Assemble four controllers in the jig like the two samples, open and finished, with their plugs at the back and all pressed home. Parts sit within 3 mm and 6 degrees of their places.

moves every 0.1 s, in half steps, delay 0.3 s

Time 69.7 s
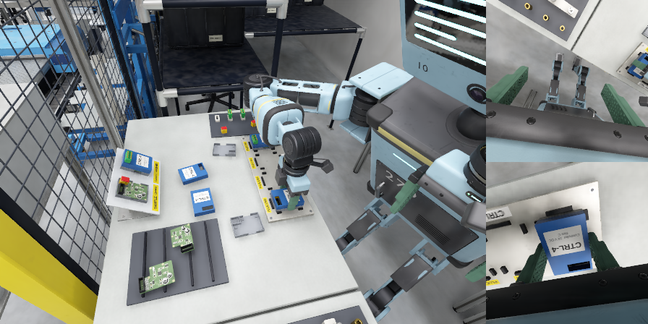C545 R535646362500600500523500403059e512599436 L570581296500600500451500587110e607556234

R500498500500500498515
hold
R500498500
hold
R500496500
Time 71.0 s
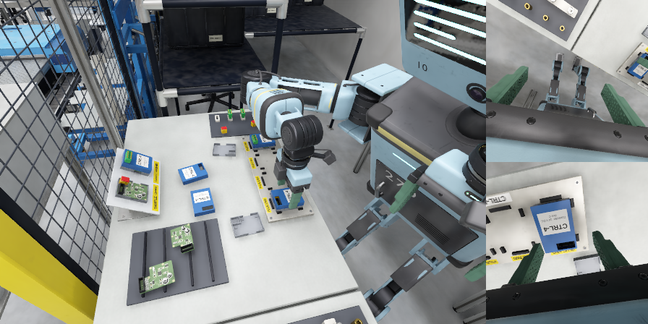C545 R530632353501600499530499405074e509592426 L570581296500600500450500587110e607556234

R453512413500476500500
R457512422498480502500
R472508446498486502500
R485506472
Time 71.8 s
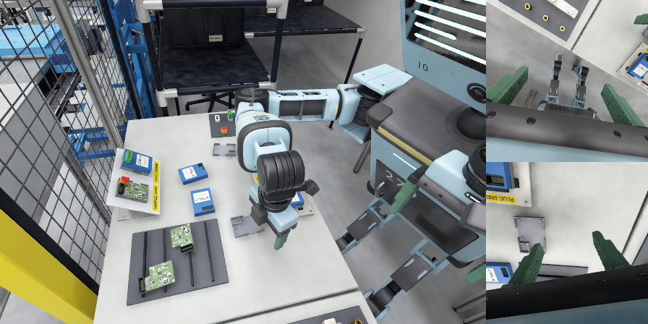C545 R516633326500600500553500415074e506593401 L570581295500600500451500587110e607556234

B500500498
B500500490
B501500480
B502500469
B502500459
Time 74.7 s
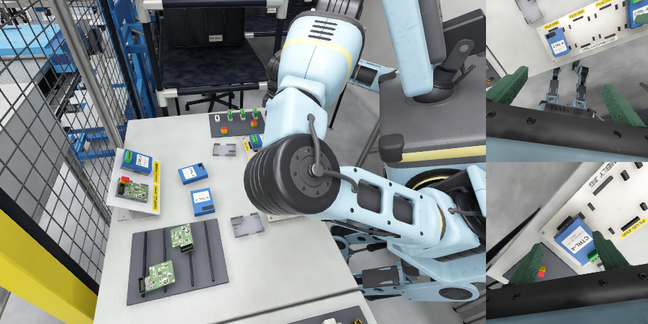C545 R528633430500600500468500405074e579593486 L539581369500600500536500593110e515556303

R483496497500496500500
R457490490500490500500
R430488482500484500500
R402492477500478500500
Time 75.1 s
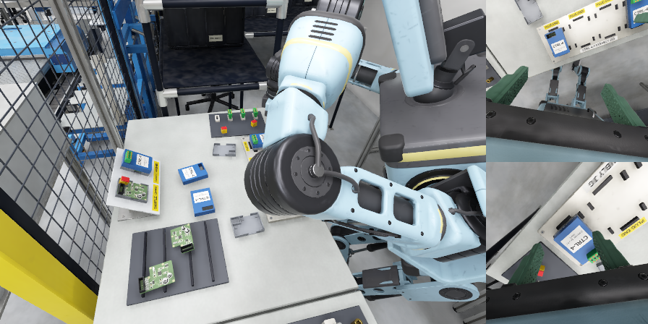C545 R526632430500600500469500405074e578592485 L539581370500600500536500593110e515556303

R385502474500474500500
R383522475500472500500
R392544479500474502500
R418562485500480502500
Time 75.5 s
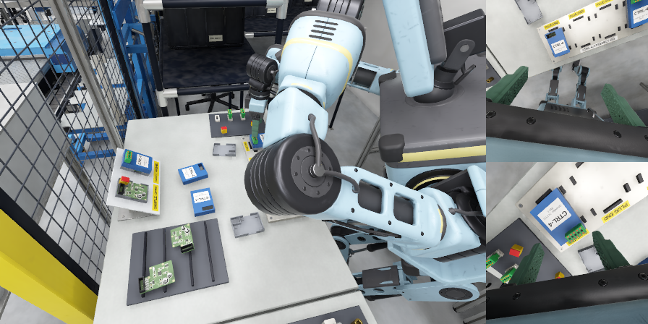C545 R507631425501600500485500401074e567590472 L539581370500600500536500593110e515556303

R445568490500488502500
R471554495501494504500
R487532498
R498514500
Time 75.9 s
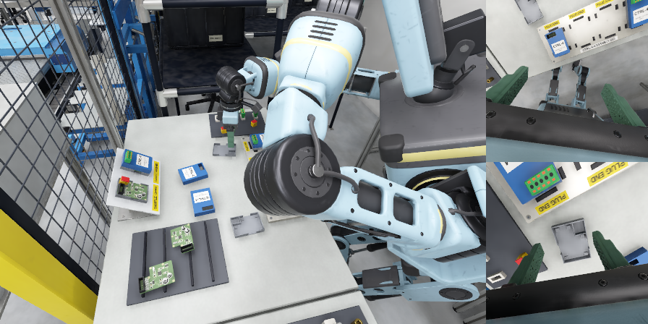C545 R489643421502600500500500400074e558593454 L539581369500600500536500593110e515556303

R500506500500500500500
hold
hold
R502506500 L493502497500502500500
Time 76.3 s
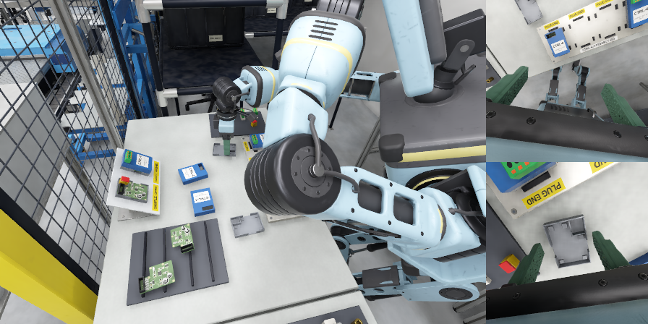C545 R487647421500600500501500400074e557595453 L539581370500600500536500593110e515556303

R504514497 L484504491500506500500e502496479
R502520498 L461516475502514498500e507494448
R500520498 L435528457504522497460e508504421
R500516498 L410550443504530497460e508522409
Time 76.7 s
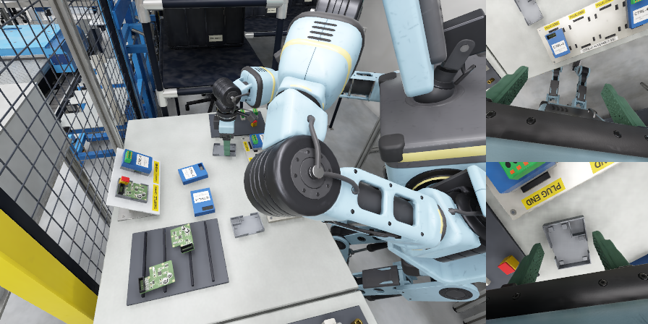C545 R488649421500600500501500400074e557596453 L537582369500600500538500593110e515556301

R500510498500498500476 L397568438503536495460e502546414
L392584434501538496460e498566425
R500502500 L392594434502538498464
L392600434502538498500
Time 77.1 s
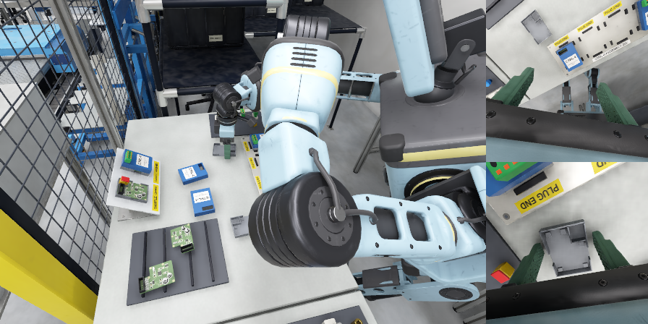C545 R488652420500600500501500400067e558598453 L519592357503600502556497583080e516561283

L392600432501538496500
L392598430501538496500
R500500500 L392596430502538498500e504544479
R500490500 L394594434502536498500e502534489
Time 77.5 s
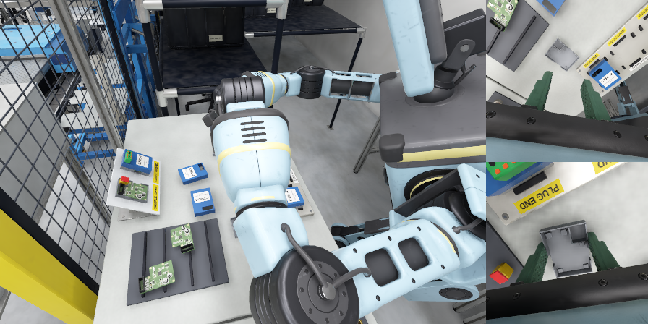C545 R488652420500600500501500400059e558598453 L496613342507600502577493563044e517577270

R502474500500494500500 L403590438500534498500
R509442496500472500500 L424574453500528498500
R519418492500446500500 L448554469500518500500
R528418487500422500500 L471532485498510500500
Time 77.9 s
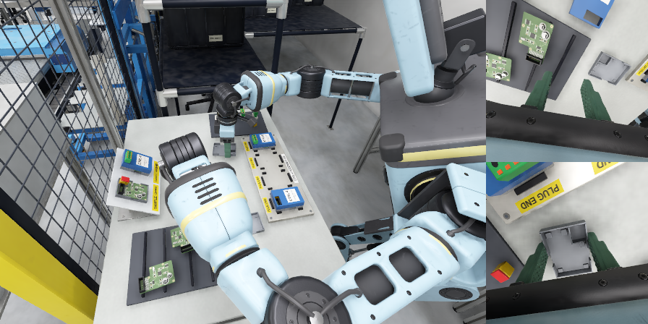C545 R488650420500600500503500400059e558597453 L474634327511599501591489540044e517586268

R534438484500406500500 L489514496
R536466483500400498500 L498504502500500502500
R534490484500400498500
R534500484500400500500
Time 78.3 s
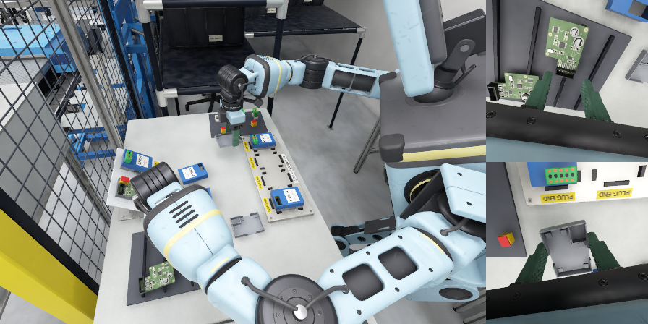C545 R494634418499600500555501416060e559589458 L467642322513599499594488532044e516589270

R536500483500400500500
R536500483500400498500
R536500483500400498500
R534500484500400500500
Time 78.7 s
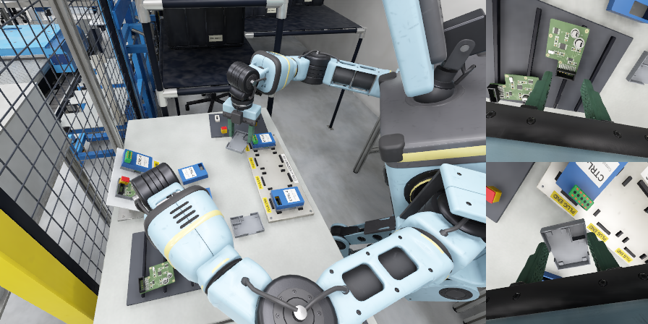C545 R501632414499600500597501477058e561589462 L467642323512599499594489532044e516589269

R534500486500400500500
R534500484500400498500
R536500483500400498500
R536500483500400500500
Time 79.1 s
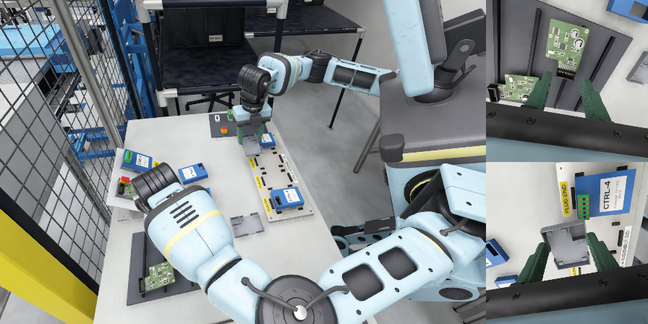C545 R509632411499600500587500550058e563589465 L467642323512599499594489532044e516589269

R534502484500400500500
R532508484500402500500
R530518484500410500500
R523542490500436500500
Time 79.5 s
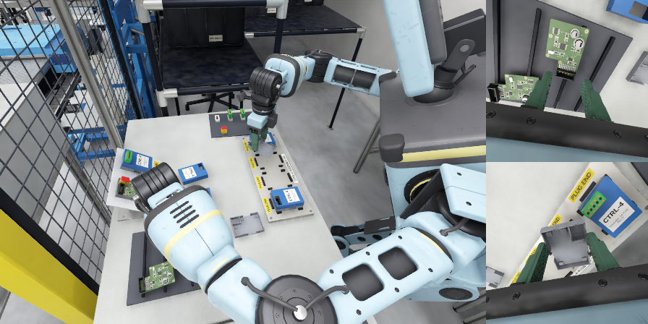C545 R516632407500600500529500596058e564590467 L467642323512599499594489532044e516589269

R513562495500464498500
R506556499500484498500
R502534500
R502514498
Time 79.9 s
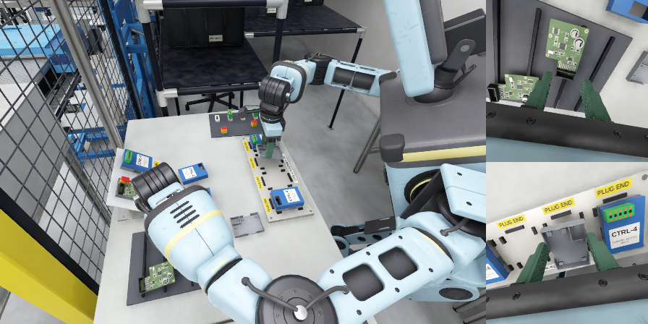C545 R521641405500600500480500598058e565595469 L467642323512599499594489532044e516589269

hold
hold
R500498500
R500490500
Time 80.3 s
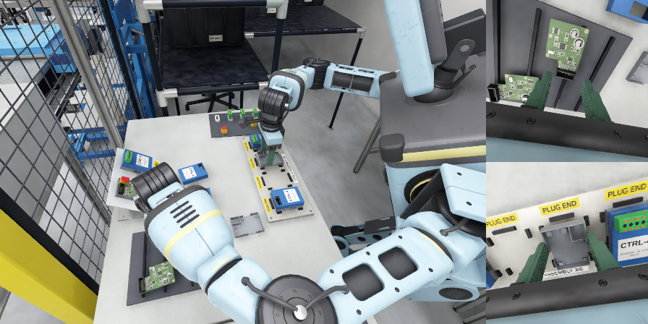C545 R522645405501600500477500597058e565597468 L467642323512599499594489532044e516589269

R500480500502500498500
R500474500503500493500
R498482498503500485500
R498496498505502481500
R498510500505500483500e485490476
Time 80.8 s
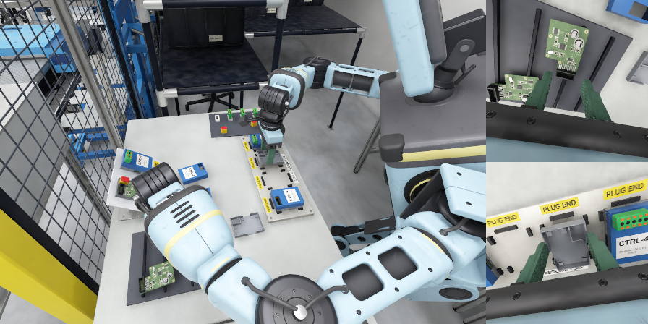C545 R522642405502600501477500597058e564595468 L467642323512599499594489532044e516589269

R498516500504500491500e491490485
R498514500e497490496
R500510502e500488502
hold
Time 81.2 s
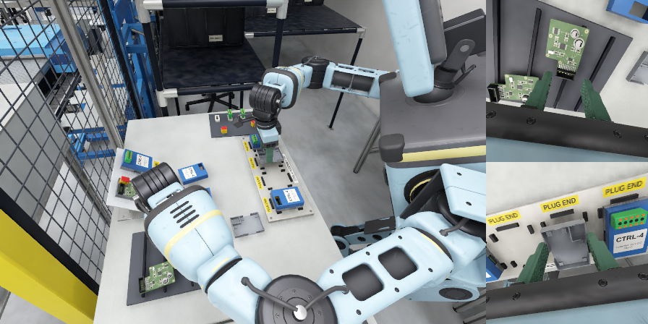C545 R521642405514599504478499597058e562593463 L467642323512599499594489532044e516589269

R500500500500500498500
hold
hold
R500502500
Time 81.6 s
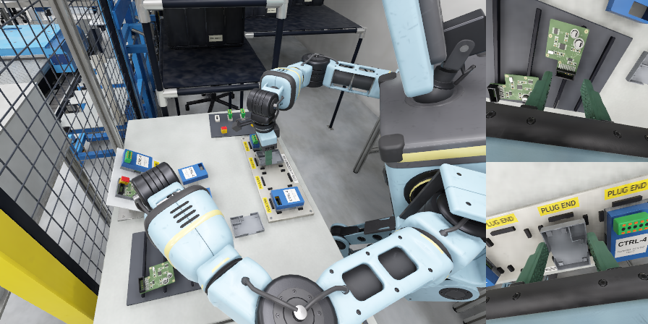C545 R521644405514599505478499597058e562592463 L467642323512599499594489532044e516589269

R500506500
R500508500
R500510500
R500510498498500498500
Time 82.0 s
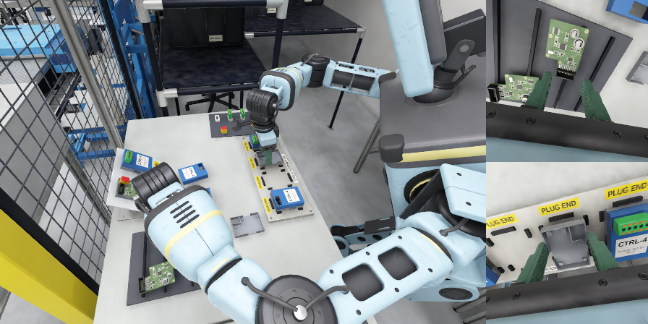C545 R521644405515599504478499597058e561592463 L467642323512599499594489532044e516589269

R500510498
R500508500500500500500
R502506500
hold
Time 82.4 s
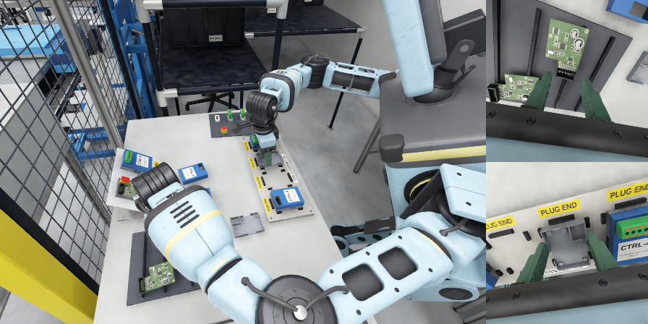C545 R521646405515599504478500597058e561593463 L467642323512599499594489532044e516589269

hold
R500504500500500500515 L500500500503500495500
L498502500507500493500
L498508500507500493500
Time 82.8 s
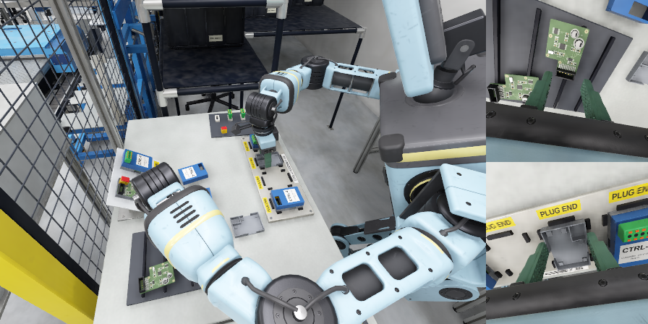C545 R521647405515599504478500597058e561594463 L467642323512599499594489532044e516589269

R500498500 L500514502505502493500
R500486500 L500518502
R500470500 L500522500502500500500
R500446500 L500520498
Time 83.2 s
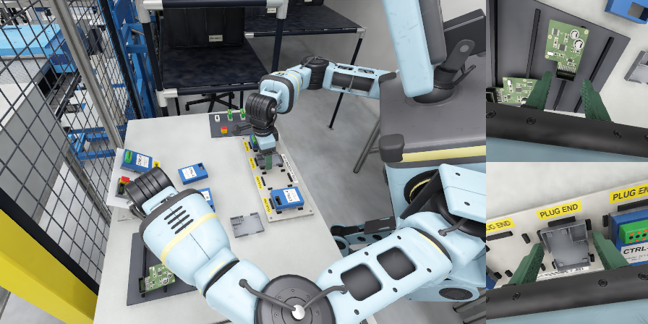C545 R521647405515599504478500597073e561594463 L467643323517598504593483531044e516591270

R501430504500504500500 L500514500500500500477
R496444525500516502500
R492470554499530504461
R487488586499548506500
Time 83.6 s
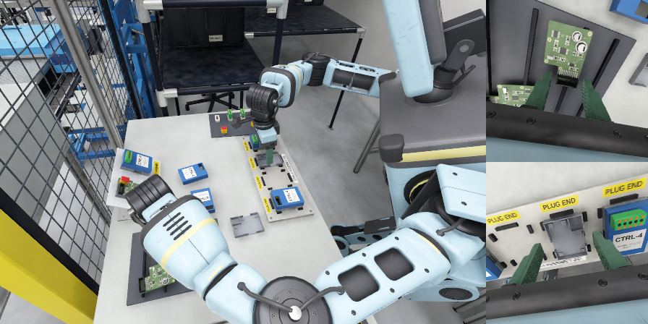C545 R521637405515599504479500598073e562588463 L467647323517598504593482531040e516592270

R483498609499564508500 L500500500
R482500621502570510500
R482500625504572511500 L500498500
R482504625504572511500e555494555 L500488502
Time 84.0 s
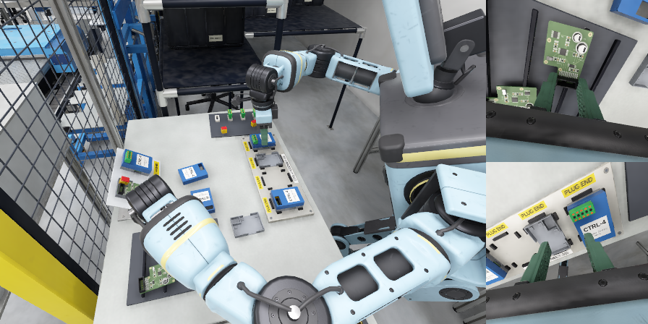C545 R518633422511599499513500599036e569587475 L467648323517598504593482531030e516592270

R482512623506568509500 L505474507500504500500
R486530600505554505500 L520462529500518502500
R490550569505538503500 L536460554501534504500
R494544536503520504500 L553474578499548504500e487484529
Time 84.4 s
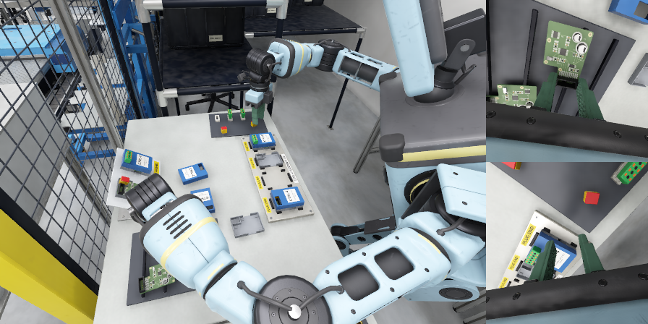C545 R514633449502600498562500579034e580586487 L467645323517598504594482530030e516591270

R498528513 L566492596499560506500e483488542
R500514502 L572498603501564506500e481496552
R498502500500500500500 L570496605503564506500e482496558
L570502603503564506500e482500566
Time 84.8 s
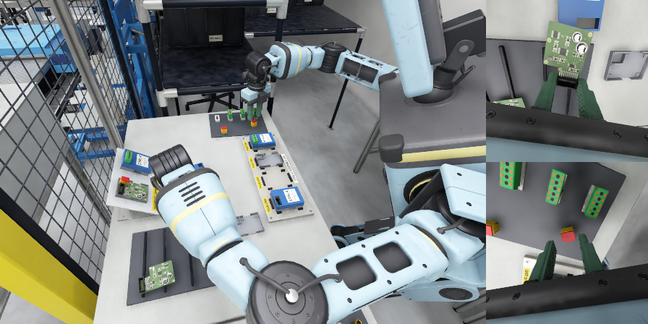C545 R512642459500600500575500566034e583591490 L478639339514599498599486496030e513588276

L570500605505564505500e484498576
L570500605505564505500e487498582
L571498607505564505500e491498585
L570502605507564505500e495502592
